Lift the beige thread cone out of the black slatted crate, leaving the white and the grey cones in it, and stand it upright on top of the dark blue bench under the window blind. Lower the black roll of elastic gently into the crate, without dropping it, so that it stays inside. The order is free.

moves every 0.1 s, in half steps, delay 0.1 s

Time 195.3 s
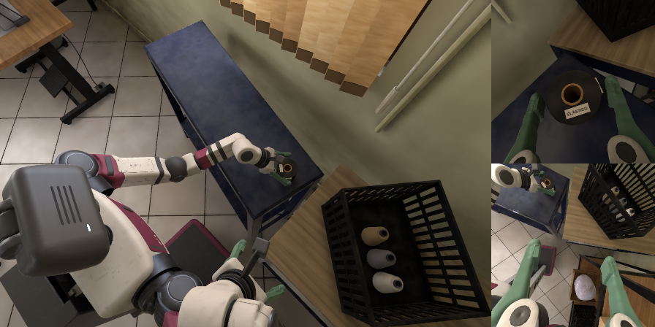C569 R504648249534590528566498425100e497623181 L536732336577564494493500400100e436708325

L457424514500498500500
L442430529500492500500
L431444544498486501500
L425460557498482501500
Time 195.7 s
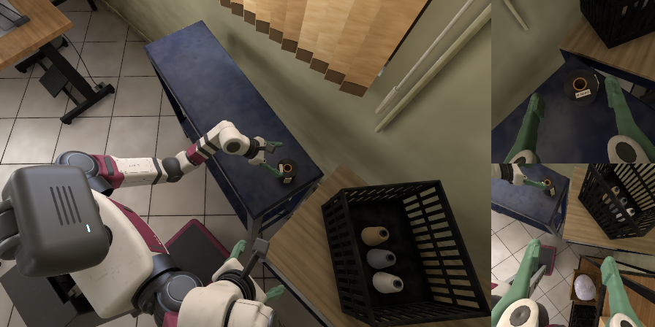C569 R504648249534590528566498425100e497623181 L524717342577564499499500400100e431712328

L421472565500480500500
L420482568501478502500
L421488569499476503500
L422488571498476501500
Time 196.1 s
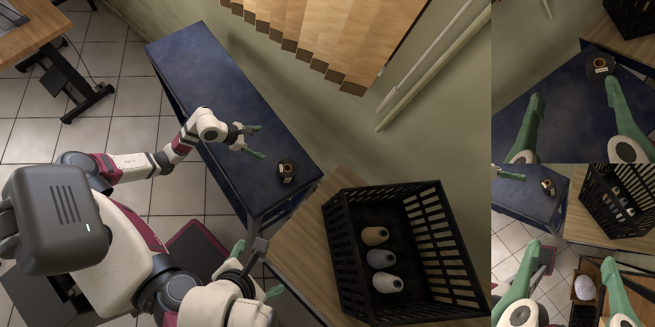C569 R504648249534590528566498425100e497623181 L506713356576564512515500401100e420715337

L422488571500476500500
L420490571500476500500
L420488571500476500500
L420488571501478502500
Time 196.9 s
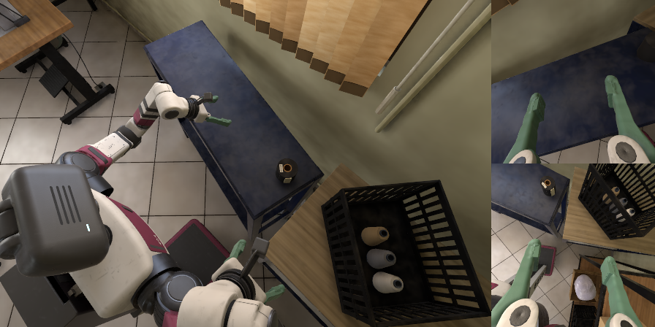C569 R504648249534590528566498425100e497623181 L471707387567564537548500413100e386707360

L420488568500476500500
L420488568500476500500
L422488567500476500500
L425490564501478502500
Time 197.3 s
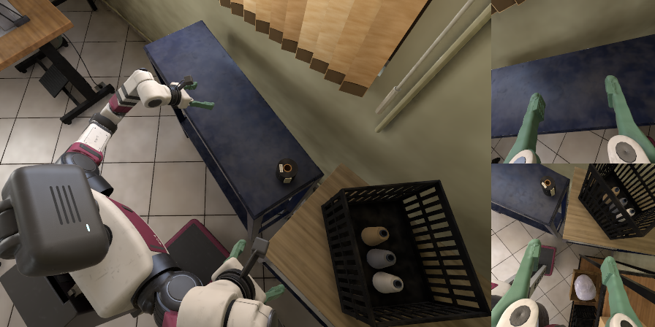C569 R504648249534590528566498425100e497623181 L453705402559564548563499423100e368696365

L435490558501482502500
L447492547500484500500
L463496532500488500500
L483498514
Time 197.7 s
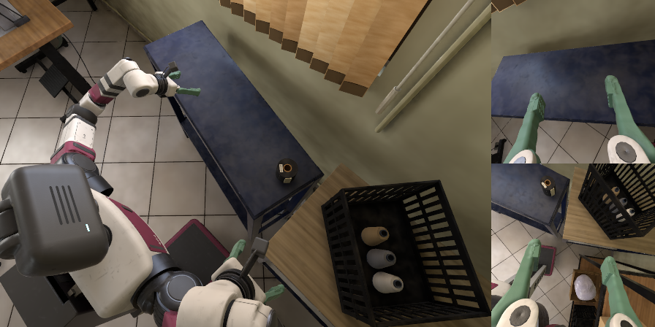C569 R504648249534590528566498425100e497623181 L441703413553565555572499431100e358688366

hold
hold
hold
hold
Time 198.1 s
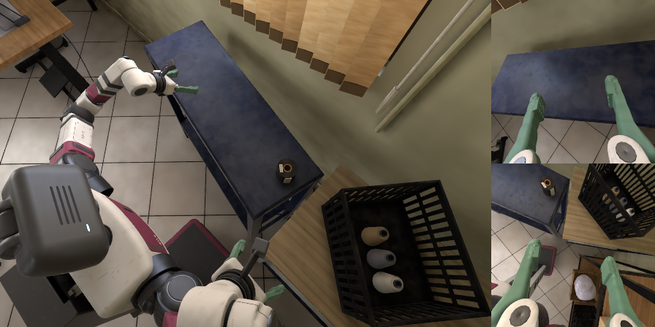C569 R504648249534590528566498425100e497623181 L440703413553565555572500431100e358688366

R518492512505494497460
R541484528509486496460
R563480540514480493460 L503500501
R577476547518478491500
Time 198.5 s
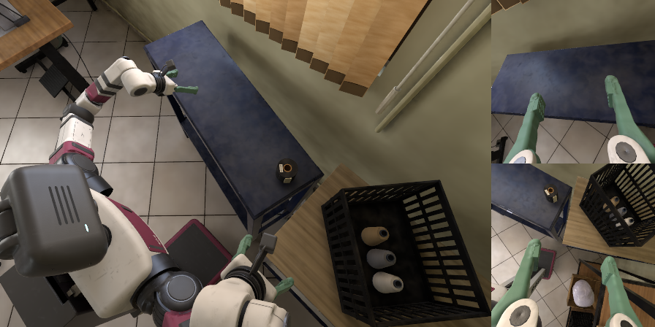C569 R512645255533587537573501432100e502626183 L440703413553564555572500431100e358688366

R587476550519476489500
R588478549521472488460
R590482548524470489460
R594490543522470490462
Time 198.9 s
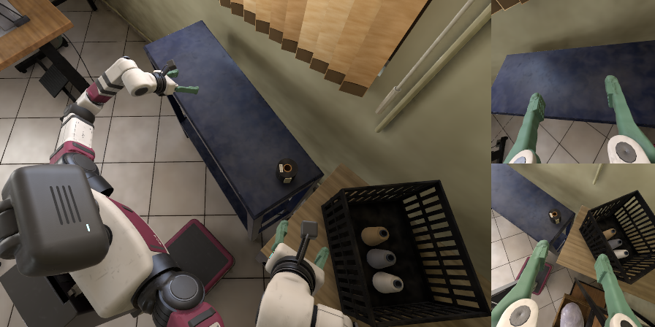C569 R531640265529578556586505449070e513635188 L440703413553565555572500431100e358688366

R599506530518468491500
R599522518513468491500
R592538504507468493500
R584554492501468494500
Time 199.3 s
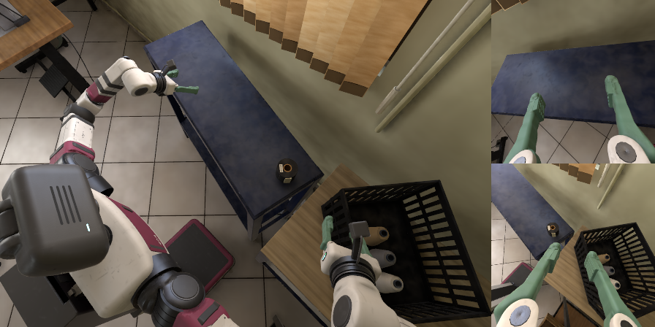C569 R552645269516570569596505473041e522648195 L441703413553565555572500431100e358688366

R575570479495468496500
R565578471489470495500
R553584464487472494500
R545584463485474496500
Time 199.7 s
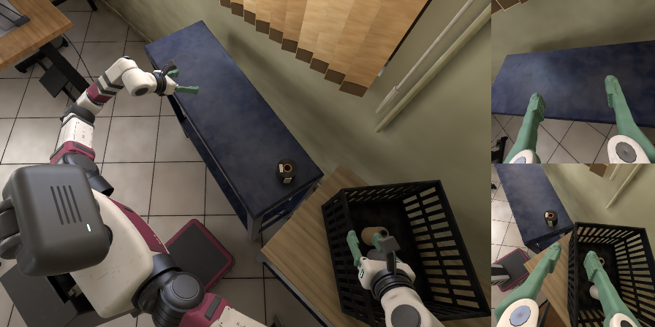C569 R567662263502574567600502496041e527658202 L441703413553565555572500431100e358688366

R534580465486478497500
R524572474489482498500
R512560485493490497500
R504546492496496498500
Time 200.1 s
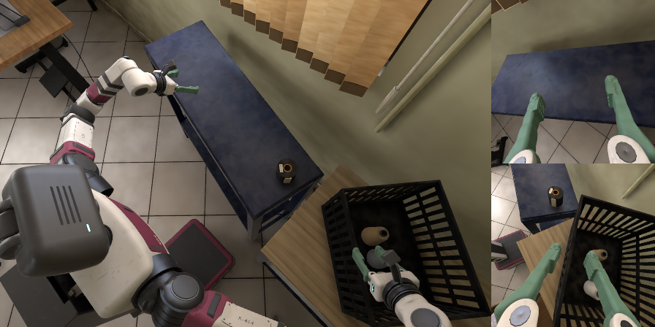C569 R573678258494579562600500509041e528663205 L441703413553565555572500431100e358688366

R501526494
R499508498
hold
hold
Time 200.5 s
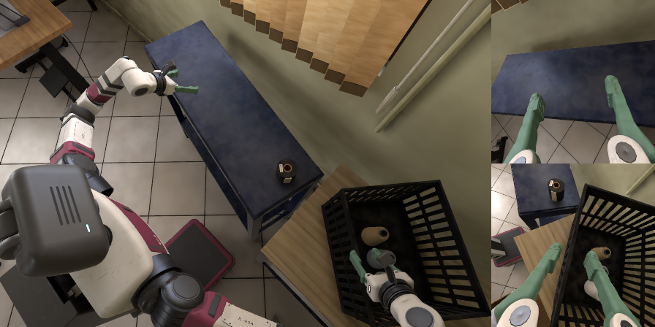C569 R573681257494579561600500510041e527665204 L441703413553565555572500431100e358688366

R501516502
R501532502
R503542501
R502544499
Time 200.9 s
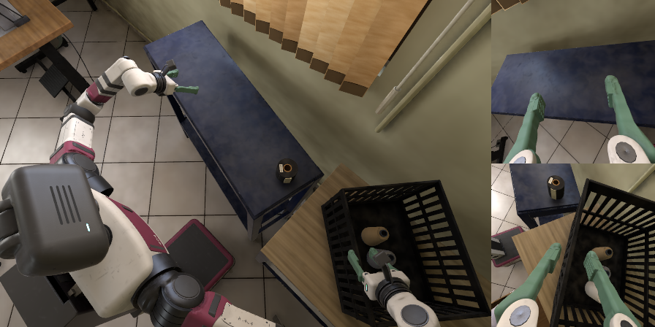C569 R573687258494579561600500510041e527668203 L441703413553565555572500431100e358688366

R500540500
R500532500
R500526500
R500520500
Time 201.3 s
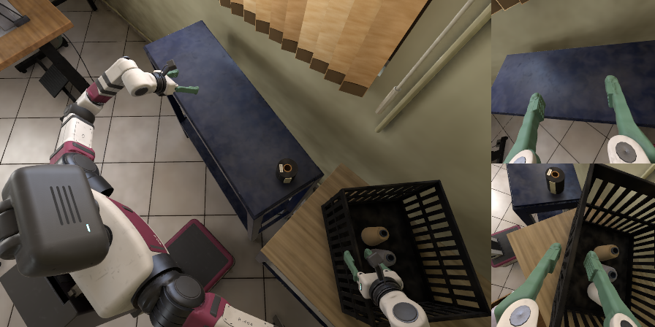C569 R574695258494579561600500510041e526672202 L441703413553565555572500431100e358688366

hold
R500502500
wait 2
R498500501500500500460
hold
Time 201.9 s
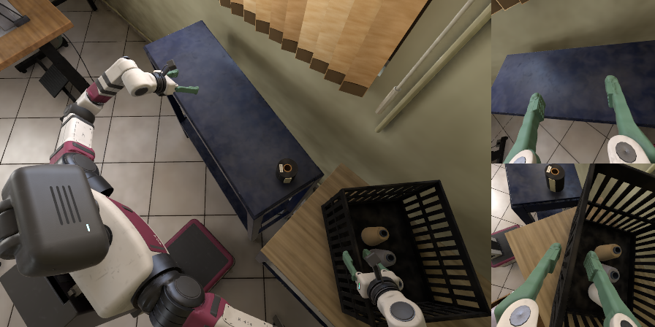C569 R574696258494579561600500510041e525673202 L441703413553565555572500431100e358688366

hold
hold
hold
hold
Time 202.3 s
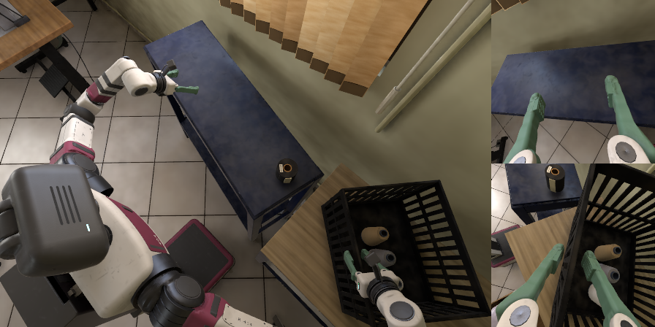C569 R573697258494579561600500510023e525673202 L441703413553565555572500431100e358688366

hold
hold
hold
hold
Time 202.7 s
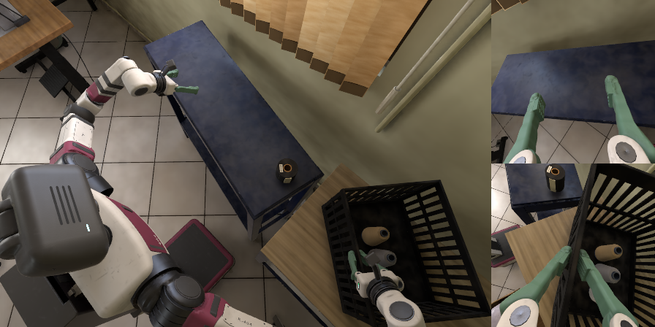C569 R573697258494579561600500510008e525673202 L441703413553565555572500431100e358688366

hold
hold
R498498497
R491494497
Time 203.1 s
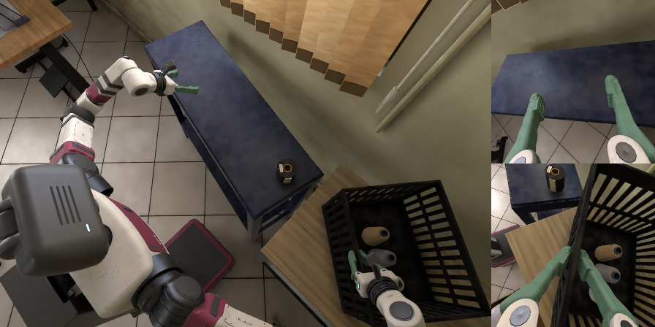C569 R573697258494579561600500510007e525673202 L441703413553565555572500431100e358688366

R479492494
R468492492 L496498498
R466494492
R469498494
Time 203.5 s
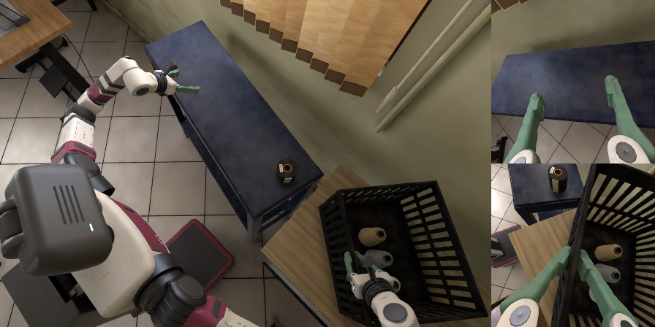C569 R569697257494579561600500510007e522672195 L441703413553565555572500431100e358688366

R481498496
R492498498
hold
hold
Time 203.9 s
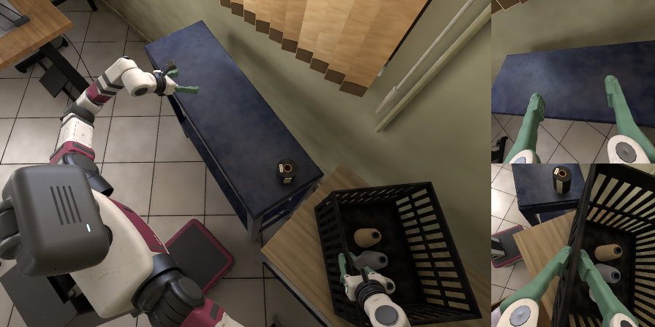C569 R566697256494579561600500510007e521671193 L441703413553565555572500431100e358688366

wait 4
R497496499
hold
hold
hold
R497496499500500500523
hold
hold
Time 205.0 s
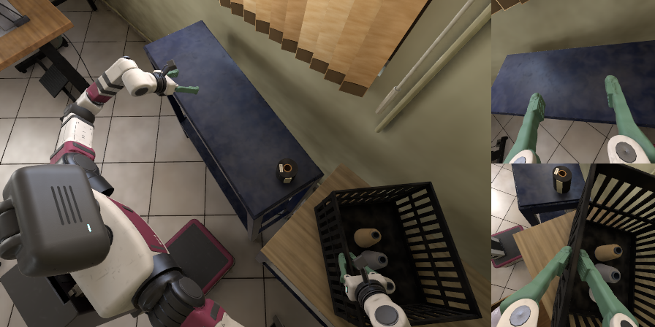C569 R566697256494579561600500510007e521671193 L441703413553565555572500431100e358688366

hold
hold
hold
hold
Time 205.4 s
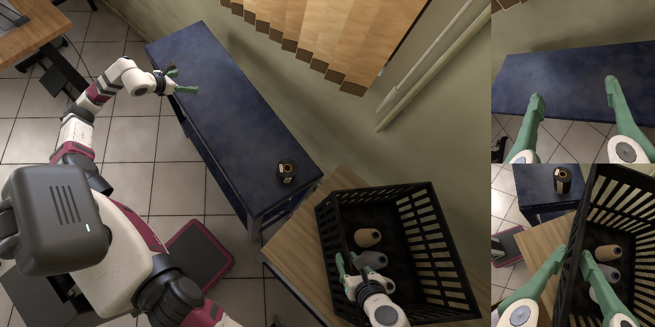C569 R566696256494579561600500510029e521670193 L440703413553565555572500431100e358688366

hold
hold
hold
R498500501
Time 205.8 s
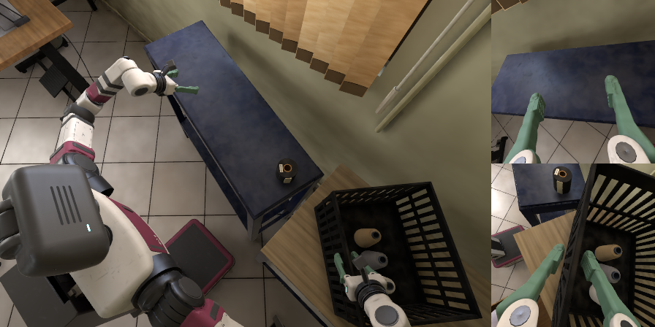C569 R566696256494579561600500510030e521670193 L441703413553565555572500431100e358688366

hold
R501490502498500501540
R503468501498502501540
R508450504497508499540
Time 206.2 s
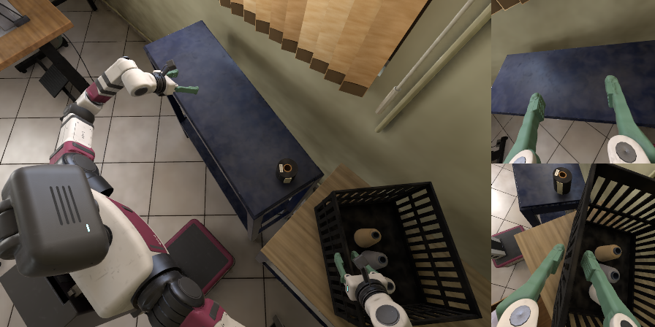C569 R566693256494579560600500509031e522669194 L441703413553565555572500431100e358688366

R516440509494518499540
R526440514493526500538
R539448519490532499500
R552464523488534501500
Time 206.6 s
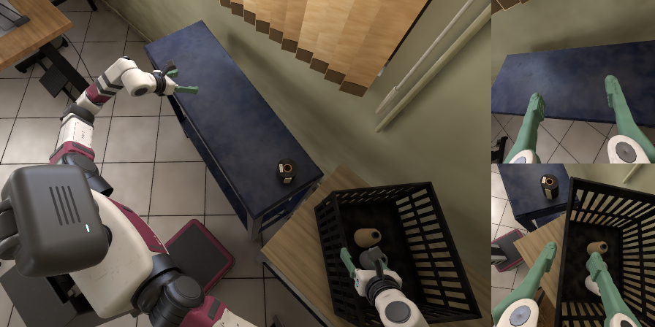C569 R572680259505583556600500491063e526664201 L440703413553564555572500431100e358688366

R560478525489534502500
R560498525491534501500
R558520526489534502500
R557540527489534502500
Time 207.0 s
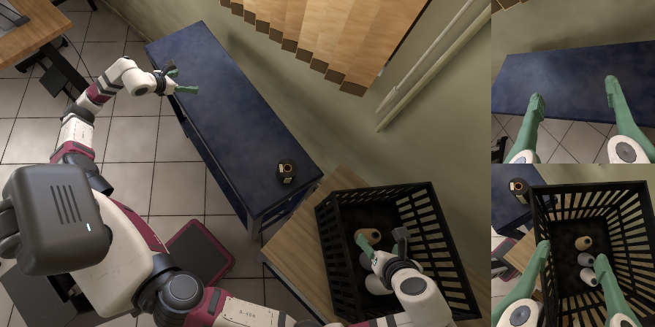C569 R585680265516587546594501466075e531662215 L441703413553565555572500431100e358688366

R553556529489534502500
R552566528489534502500
R549568527492532503500
R543566524492530503500
